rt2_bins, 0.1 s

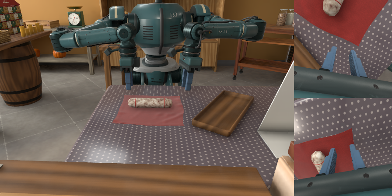R 397 -166 62, 0 0 -100, -99 17 0, 32. L 445 58 66, 4 -9 -99, -99 -10 -4, 30. Base. Camera 1249 -162 386, -91 7 -41, 8 100 -1

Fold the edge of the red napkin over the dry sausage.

0 124 125 120 128 128 128 189 122 122 124 133 130 113 184 128 128 128
